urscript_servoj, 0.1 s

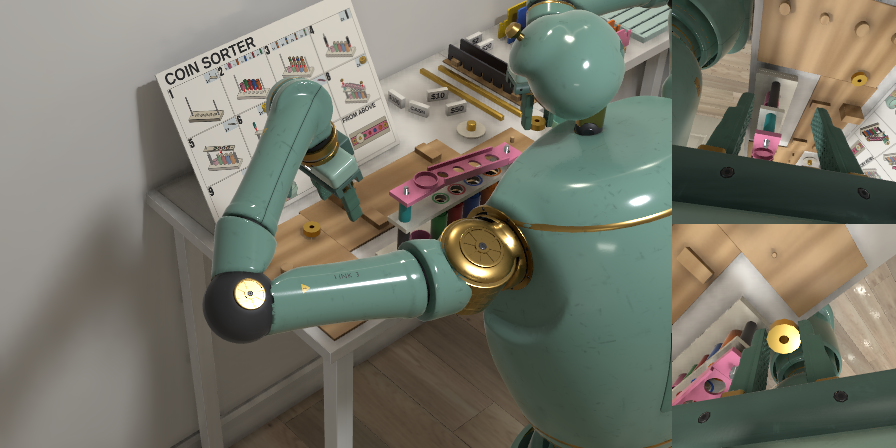R joints 129 52 -89 135 -105 115 72, 377 -189 155, 0 0 -100, -45 -89 0, 28. L joints 129 76 -80 130 163 -113 9, 373 250 211, 1 -34 -94, 100 0 0, 55. Torso joints 182. Base. Camera -605 1068 1241, 59 -49 -64, -64 -77 0
servoj([2.2477, 0.9122, -1.5505, 2.3549, -1.8316, 2.0049, 1.2600]) # right
rq_move(190) # right
servoj([2.2483, 1.3214, -1.3950, 2.2753, 2.8403, -1.9748, 0.1583]) # left
rq_move(128) # left
set_torso([0.182])
set_base([0.000, 0.000, 0.0000])

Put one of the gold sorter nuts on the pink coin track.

servoj([2.2796, 0.8908, -1.5377, 2.3345, -1.8004, 2.0224, 1.1041]) # right
rq_move(201) # right
servoj([2.2469, 1.3213, -1.3956, 2.2754, 2.8388, -1.9734, 0.1571]) # left
set_base([0.000, 0.000, 0.0001])
